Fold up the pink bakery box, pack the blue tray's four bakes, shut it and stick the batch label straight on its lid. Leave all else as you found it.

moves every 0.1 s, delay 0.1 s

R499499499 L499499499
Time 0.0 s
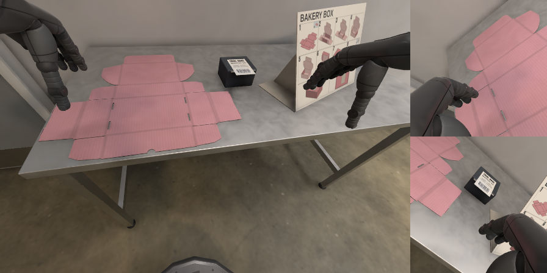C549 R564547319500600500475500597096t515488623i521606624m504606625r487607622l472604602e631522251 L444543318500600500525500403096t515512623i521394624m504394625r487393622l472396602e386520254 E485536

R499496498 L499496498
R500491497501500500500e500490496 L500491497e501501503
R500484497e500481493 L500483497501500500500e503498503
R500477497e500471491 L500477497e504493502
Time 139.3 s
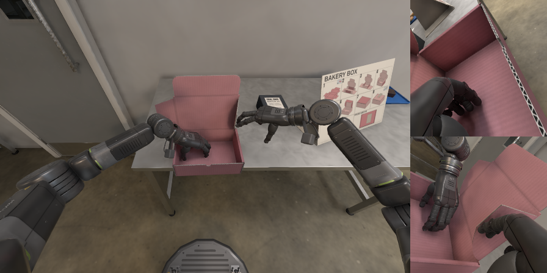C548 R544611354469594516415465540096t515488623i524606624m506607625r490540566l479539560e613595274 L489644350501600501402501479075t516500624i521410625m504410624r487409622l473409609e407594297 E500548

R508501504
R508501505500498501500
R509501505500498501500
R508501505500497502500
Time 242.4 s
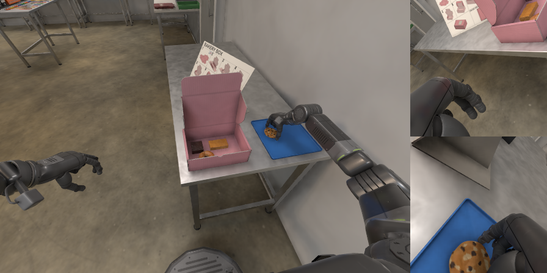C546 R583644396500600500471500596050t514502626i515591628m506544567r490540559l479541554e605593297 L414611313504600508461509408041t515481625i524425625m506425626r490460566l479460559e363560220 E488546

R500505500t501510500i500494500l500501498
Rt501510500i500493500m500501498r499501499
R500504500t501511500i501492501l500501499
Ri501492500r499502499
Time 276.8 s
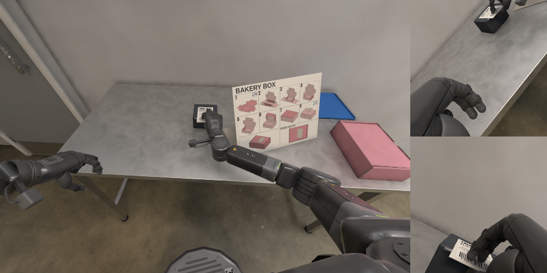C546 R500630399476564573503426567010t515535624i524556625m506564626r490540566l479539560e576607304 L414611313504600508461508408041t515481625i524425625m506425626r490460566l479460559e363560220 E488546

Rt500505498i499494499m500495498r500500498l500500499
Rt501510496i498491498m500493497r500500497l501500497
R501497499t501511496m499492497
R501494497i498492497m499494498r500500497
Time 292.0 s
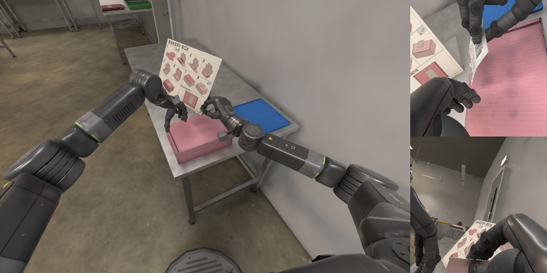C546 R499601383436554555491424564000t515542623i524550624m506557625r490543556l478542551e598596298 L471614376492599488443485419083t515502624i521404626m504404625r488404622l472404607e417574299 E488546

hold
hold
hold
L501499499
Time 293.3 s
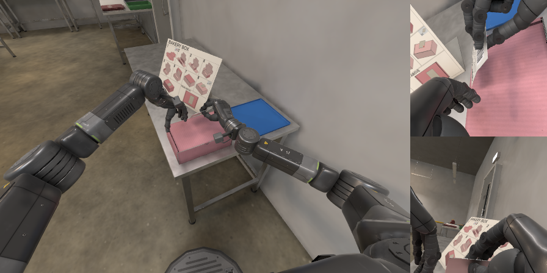C546 R498605384437551559501425566000t515542623i525550625m506557625r490543556l478542551e593603296 L471614376492599489443486419083t515502624i521404626m504404625r488404622l472404607e418575299 E488546

R499503499
hold
hold
hold
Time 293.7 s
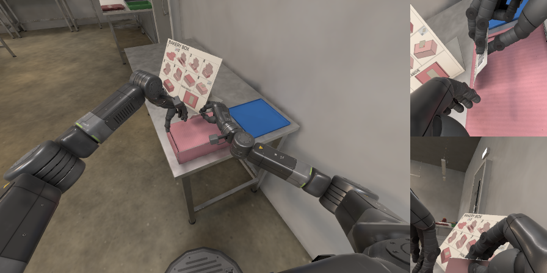C546 R498606384438550560506426567000t515542623i525550625m506557625r490543556l478542551e592605295 L471614376492599489443486419083t515502624i521404626m504404625r488404622l472404607e418575299 E488546

hold
hold
R498498499
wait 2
R499499498
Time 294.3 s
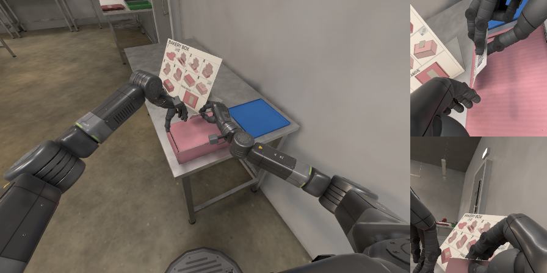C546 R498606384438550560505426567000t515542623i525550625m506557625r490543556l478542551e592605296 L471614376492599489443486419083t515502624i521404626m504404625r488404622l472404607e418575299 E488546

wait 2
R501507495501500500500
R503515491502500501500e500511486
R505520487503500502500
R505518487505500503500
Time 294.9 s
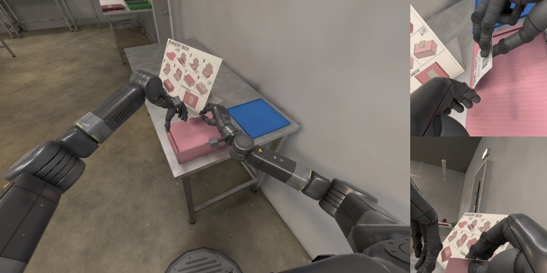C546 R498609382438550561506426567000t515542623i525550625m506557625r490543556l478542551e592607293 L471614376492599489443486419083t515502624i521404626m504404625r488404622l472404607e418575299 E488546

R505520487506500503500i496491497
R504521489506500502500
R503522491505500502500e490517479
R502520492505500502500
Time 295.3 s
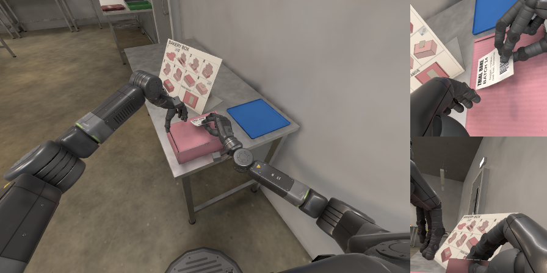C546 R501618378436543564508421561000t515541623i523550625m506556624r490543556l478542551e588617281 L471614377492599489443486419083t515502624i521404626m504404625r488404622l472404607e418575299 E488546

R502513495
R500505497502500501500
hold
hold
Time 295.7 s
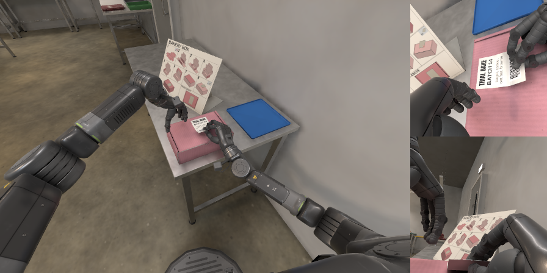C546 R501623376436539566510419558000t515541623i522550625m506556624r490543556l478542551e588618279 L471614377492599489443486419083t515502624i521404626m504404625r488404622l472404607e418575299 E488546

hold
Ri499492496m500498500 L516503506
L532508512
L543511515
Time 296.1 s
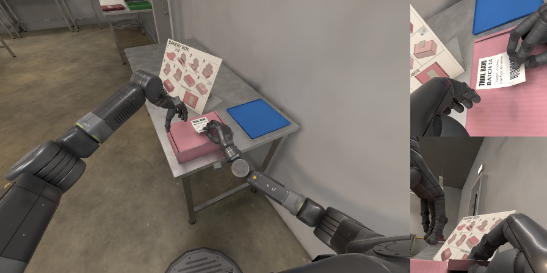C546 R501623376436539566510419557000t515541623i523550625m506556625r490543556l478542551e588618279 L475615378492599489443486419083t515502624i521404626m504404625r488404622l472404607e424574301 E488546

L537512513e540492510
Rt503506498i498494497m500499499 L524512508e527492507
L511513504e514496503
L502514501e505501501
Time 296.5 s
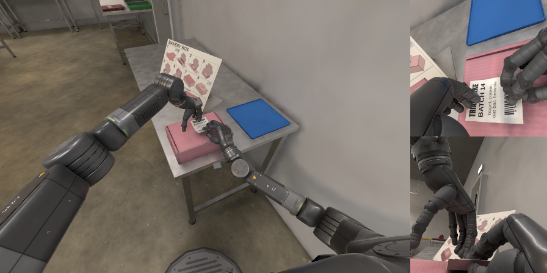C546 R501623376436539566510419557000t515541623i524550625m506557625r490543556l478542551e587619279 L486620383492599488443485419083t515502624i521404626m504404625r488404622l472404607e434572303 E488546

L500513499e502503500
L499508498500501500500
hold
Li500499499m500498501
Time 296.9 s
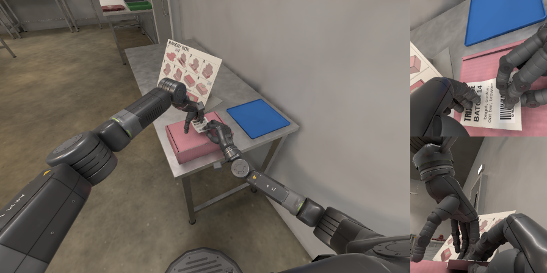C546 R501623377436539566510419557000t515541623i523550625m506557625r490543556l478542551e587619280 L488623384493599490443488419082t515502624i521405626m504406625r488404622l472404607e436572304 E488546

L498506498m500497501
hold
Lm500496501
Rt501503499i499497499m500499500 Lm500495501
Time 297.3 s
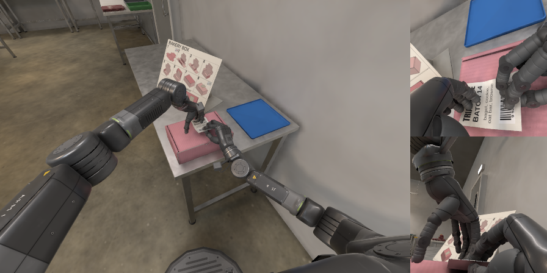C546 R501623377436539566510419557000t515541623i523550625m506557625r490543556l478542551e587619280 L488624384493599491442488419082t515502624i521404625m504407625r488404622l472404607e435572304 E488546

R500500499t500501500i500500501m500499500
Rt500499500i500501500m500501500 Lm500494501
R499501500t500498500i500502500m500502500
R499501500t500498500i500503499m500503500 Lm501493501
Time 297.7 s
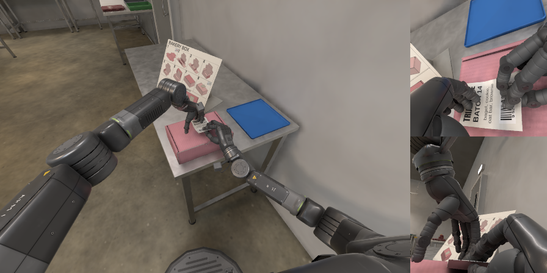C546 R501623377436539566510419557000t515540624i523551626m506557625r490543556l478542551e587618280 L488624384493599491442488419082t515502624i521404625m504406624r488404622l472404607e435572304 E488546

R499501500t500497500i500503500m500504500 Lm501493502
R500500498t501490500i500511500m500508500r500498504l500498502 Lm501492502
R501500495t501488500i500511500m500505500l501498503
R502499493t502488500i500509500m500502500r500498507l501498506 Lm500491501
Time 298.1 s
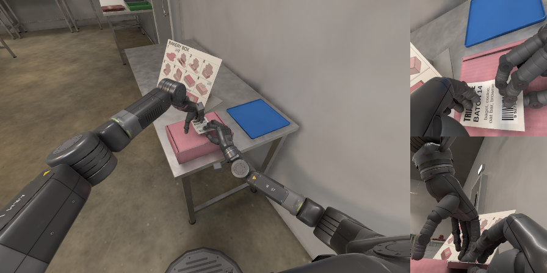C546 R501624377436539566510419557007t514537623i523556625m506562625r490543556l478541552e587618280 L488623384493599491442488419082t515502624i521404625m504406625r488404622l472404607e435572304 E488546

R503499490t502489501
R504500489t502489501
R504501488t501490501r500500502l500500502
R505500486t501491501r500500502l500500502 Lm498492501
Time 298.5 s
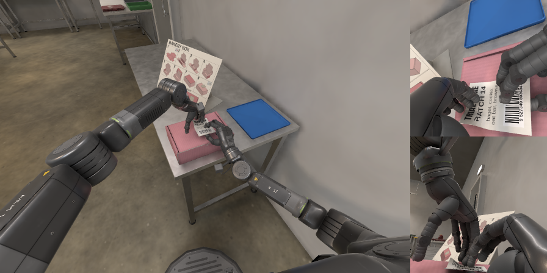C546 R503623374436538566510419557020t516530623i523564625m506564625r490541563l479539557e589618277 L488623384493599491442489419084t515502624i521404625m505403625r488404622l472404607e435572304 E488546

R506497483t500491501r500500502
R507494480 Lm497493501
R508491479t499493501
R506491484t499496501 Lm498495500
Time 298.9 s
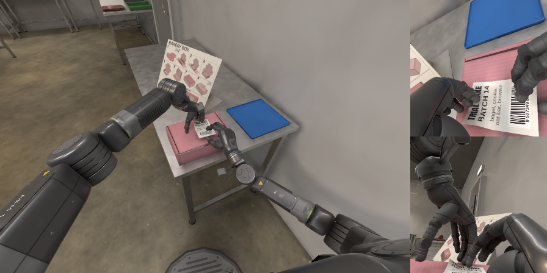C546 R505622369436539566510419557024t517525624i523565625m506564625r490541565l479539559e592618274 L488623384493599491442489419085t515502624i521404625m505402626r488404622l472404607e435572304 E488546

Rt499504500 Lm498497500
R500498499t499507500
Rt499507499 Lm499498501
hold
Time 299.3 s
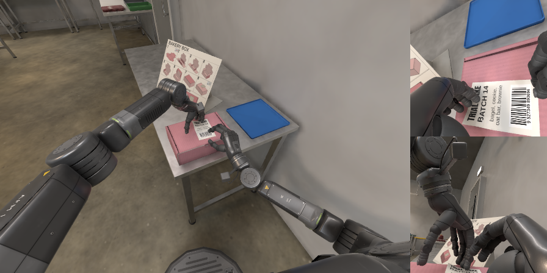C546 R506619365436539566510419557025t515524625i523565625m506564625r490541565l479539559e595617272 L488623384493599491442489419085t515502624i521404625m504401625r488404622l472404607e435572304 E488546

Rt500502500 Lm499498501
Lm499499501
R499500501
R499500502 Lm499500501
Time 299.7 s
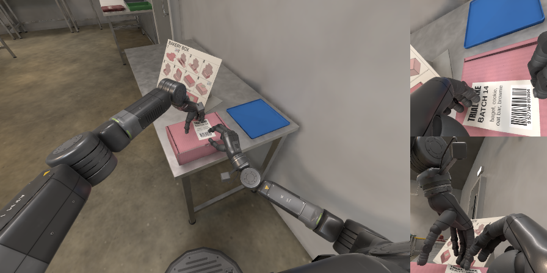C546 R506619365436539566510419557021t515529625i523565625m506564625r490541565l479539559e595617272 L488623384493599491442489419085t515502624i521404625m504402625r488404622l472404607e435572304 E488546

hold
hold
Lm499501501
hold
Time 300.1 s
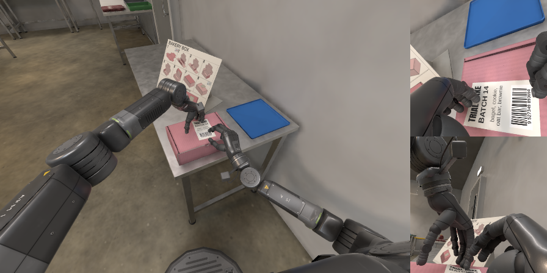C546 R506620366436539566510419557021t515529625i523565625m506564625r490541565l479539559e595617272 L488623384493599491442489419084t515502624i521404625m504402625r488404622l472404607e435572304 E488546

hold
L494507497m499502501
L492507496e496498500
L491507496m499503502e495497500
L490507496e495496500
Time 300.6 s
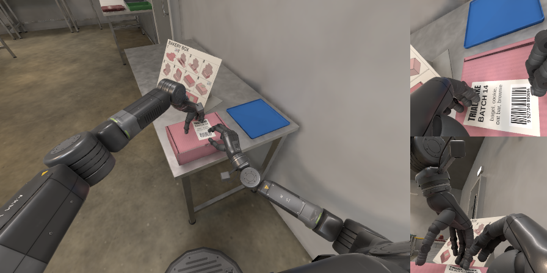C546 R506620366436539566510419557021t515529625i523565625m506564625r490541565l479539559e595617272 L487623384493599491442489420085t515502624i521404625m504400625r488404622l472404607e434572304 E488546

L490507496m498506502
L490507495m498507501
Lm498509501
Lm499509501
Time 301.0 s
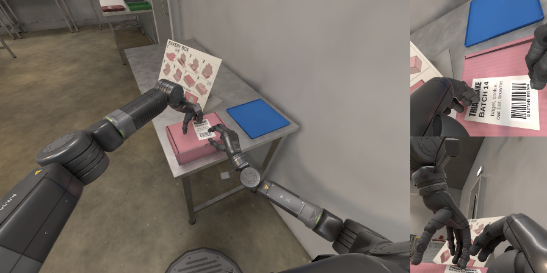C546 R506620366436539566510419557021t515529625i523565625m506564625r490541565l479539559e595617272 L486623383493599491442489420086t515502624i521404625m504400625r488404622l472404607e431571304 E488546

Lm499510501
hold
Lm499511501
R505496498 L494503496
R515490497 L493496495m500510501
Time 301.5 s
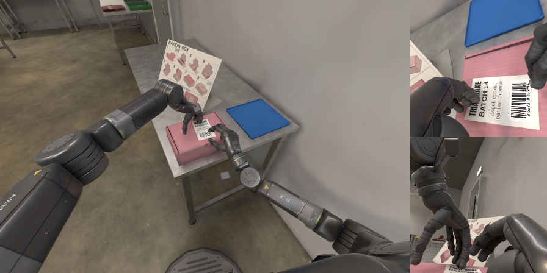C546 R506620366436539566510419557021t515529625i523565625m506564625r490541565l479539559e595617271 L486623383493599491442489419084t515502624i521404625m503402625r488404622l472404607e431571303 E488546

R518488496e513495490 L494493495m500506501
R511492497e498508482 L498493497m501501501
Re481520475 Lm501495500
Re471524473 Lm501493499
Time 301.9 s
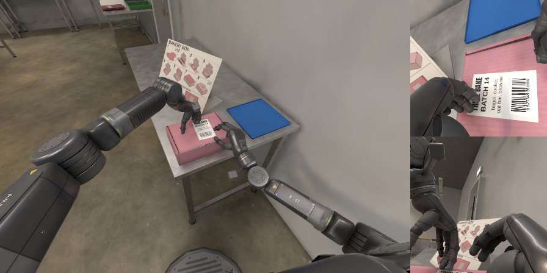C546 R512616364435539566510419557021t515529625i523565625m506564625r490541565l479539559e599616267 L484622381492599489442486419080t515502624i521404625m503411626r488404622l472404607e430570303 E488546

Re467523473
Re465521475
Re465518477
Re470513483
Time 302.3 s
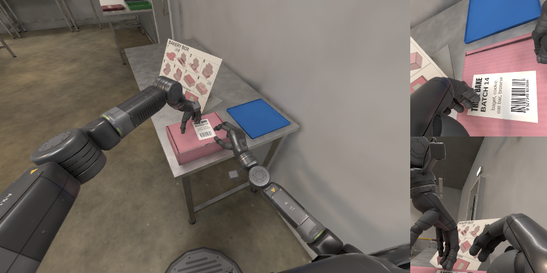C546 R512617365435539566510419557021t515529625i523565625m506564625r490541565l479539559e583627255 L485622381492599488443486419083t515502624i521404625m504404625r488404622l472404607e430570303 E488546

Re480508489
R501498499t500498500i500503501m500503501 L499499497
R511493499t500492500i500508501m500508501 L497497489
R523488500t500487500i500513500m500514500 L495494479
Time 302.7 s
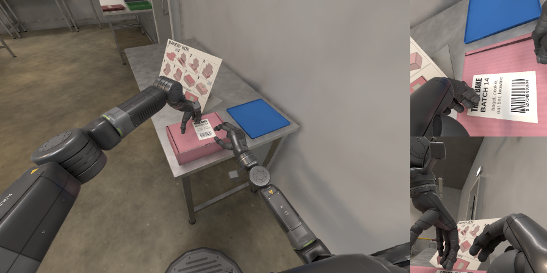C546 R512616365436539566510419557023t515528625i523566626m506566625r490541565l479539559e579629252 L485622381492599488443486419083t515502624i521404625m504404625r488404622l472404607e429570303 E488546

R532484504t500483500i500516500m500517500e534486506 L494493469499500501500
R537483507t500482500i500517500m500518500e533485507 L495495464498500501500
R538484510t500482500i500518500m500517500 L496498464
R539485510t500482500i500518500m500517500e521488503 L497500465498500500500
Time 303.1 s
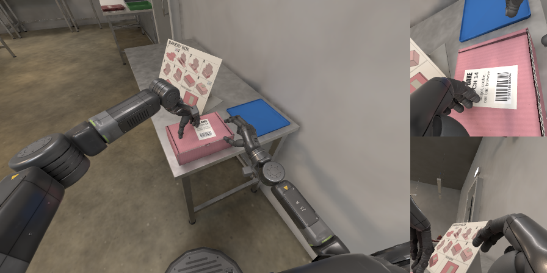C546 R525611367436539566510419557063t515508625i523586626m506586626r490541565l479539559e591624254 L483620370491599488443485419083t515502624i521404625m504404625r488404622l472404607e417572300 E488546

R539484511t500482498i500514499m500517499e521487504 L500503468
R539484511i500509499e519488504 L503505472
R539484511i500506498e514491503 L504509479
R537485510m500502500e512492503 L502510486
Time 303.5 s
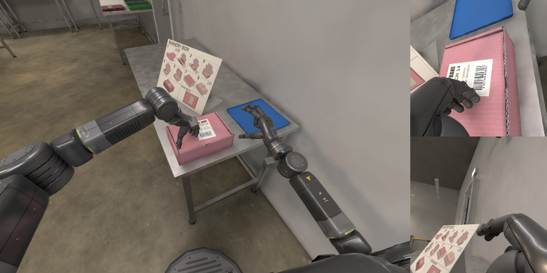C546 R541605371435539566510419557096t515489623i524603625m506605625r490541565l479539559e598619255 L483621358491599487443484420083t515502624i521404625m504404625r488404622l472404607e411575296 E488546

R525489506e509494502 L500511493
Re503497501 L499510498
L501509499
L502509500m500498501
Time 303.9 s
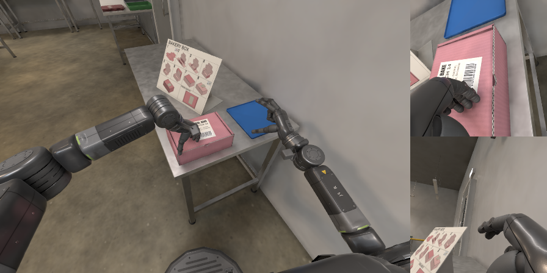C546 R549602374435539566510419557096t515488623i524606624m506606625r490541565l479539559e600617256 L484624356491599488443485419082t515502624i521404625m504406624r488404622l472404607e411576296 E488546

R499500501 L504508500
R500500501 L505508501
L506508501i501497500m501494501
L507508501m502493501
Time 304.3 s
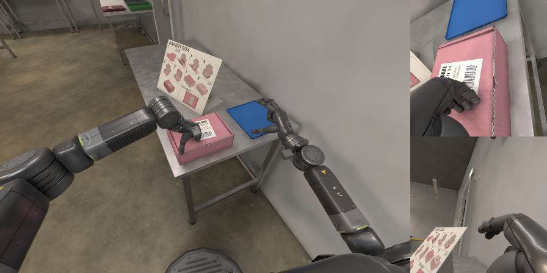C546 R549602374436539566510419557096t515488623i524606624m506606625r490541565l479539559e600618257 L486624357492599489443486419079t515502624i519408625m503409625r488404622l472404607e413577297 E488546

L507508501i502494500m502491501
L506508501i503493500
L504508501i503492499m501490501
Li503491499m501489501
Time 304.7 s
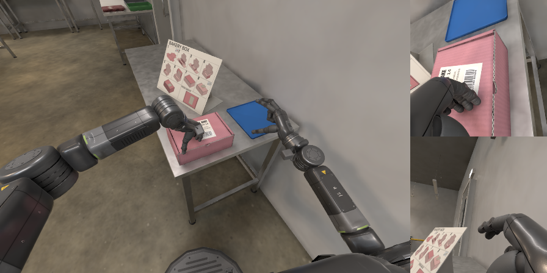C546 R549602374436538566510419557096t515488623i524606624m506606625r490541565l479539559e600618257 L487624358492599489443486419079t515502624i520408626m504408625r488404622l472404607e414577298 E488546

Li502491499
Lm501488501
Lm502488501
Li499494498m502487501
Lm502486501
R500501503 Li498495498
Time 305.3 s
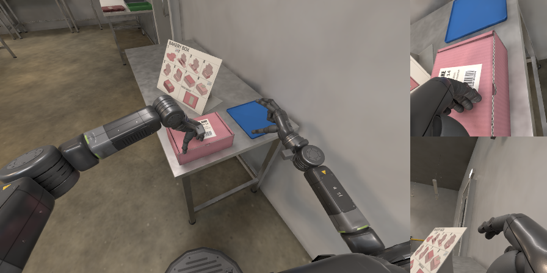C546 R549602374436538566510419557096t515488623i524606624m506606625r490541565l479539559e600618257 L488624358492599489443486419082t515502624i523403626m504407625r488404622l472404607e415576298 E488546

Lm502485501
L501509499497500501500i499502500m502484500
Li499505501m502483500
Li500505501m502482500
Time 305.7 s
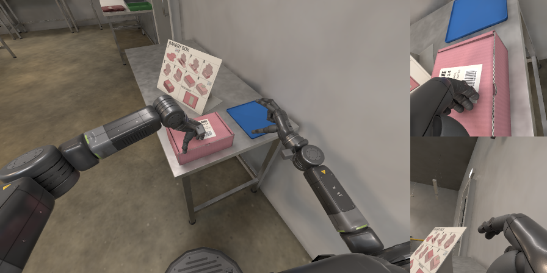C546 R549602374436538566510419557096t515488623i524606624m506606625r490541565l479539559e600618257 L488624358492599489443486419084t515502624i521399624m504408625r488404622l472404607e415576298 E488546

Lm502481500
L501508500m502481499
L503508501m502480499
L504508501
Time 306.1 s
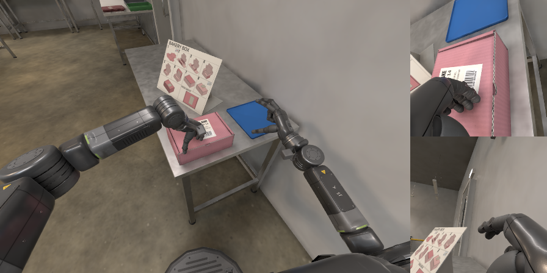C546 R550602374436538566510419557096t515488623i524606624m506606625r490541565l479539559e600618257 L488624359492599489444486419083t515502624i521404625m504406625r488404622l472404607e415576298 E488546

L505508502m501481499
L504508501
L504508501
L503508501m501490500
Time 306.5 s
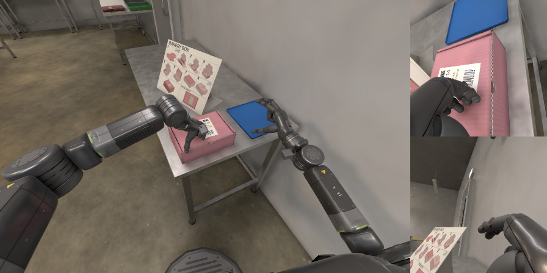C546 R549602374436538566510419557096t515488623i524606624m506606625r490541565l479539559e600618257 L490624359492599489443487419086t515502624i521404625m504399625r488404622l472404607e416576299 E488546

Lm501490500
Lm501497500
Lm501498500
Lm501500501
R499500502 Lm501501501
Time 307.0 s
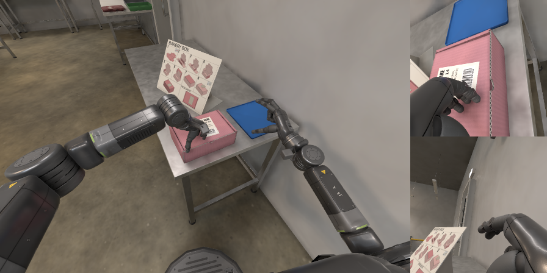C546 R549602374436538566510419557096t515488623i524606624m506606625r490541565l479539559e600618257 L491624360492599490443487419088t515502624i521404625m504395624r488404622l472404607e417576299 E488546

R496505510 Lm501503502
R493512520 Lm501504502
R490516527 Lm501506502
R490517528e471513523 Lm501507502
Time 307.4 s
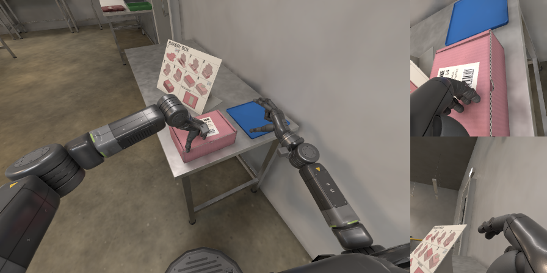C546 R547606381435538566510419557096t515488623i524606624m506606625r490541565l479539559e593621262 L491624360492599490443487419087t515502624i521404625m504397625r488404622l472404607e417576299 E488546

R491517528e471511523 Lm501508502
R491517528e471508523 Lm501509502
R491516528e472505524 Lm501510502
R491516527e473503524 Lm501511502
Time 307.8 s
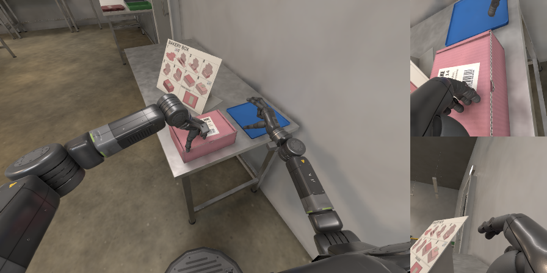C546 R545612390435538566510419557096t515488623i524606624m506606625r490541565l479539559e585624269 L491624360492599490443487419086t515502624i521404625m504398625r488404622l472404607e417576298 E488546

R491516526e475501524 Lm501512502
R491515524e477499522 Lm501513502
R490511516e481499516 Lm500513502
R488507508e486500508 Lm500514501
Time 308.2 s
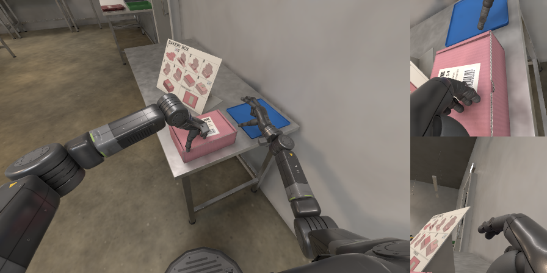C546 R541619400435538566510419557096t515488623i524606624m506606625r490541565l479539559e574624278 L491624360492599490443487419086t515502624i521404625m505400625r488404622l472404607e417576298 E488546

R487504501e490501502 Lm500514501
R486503498e492502499 Lm500514501
R486502497e492502498 L497507496
R487502497e493502498
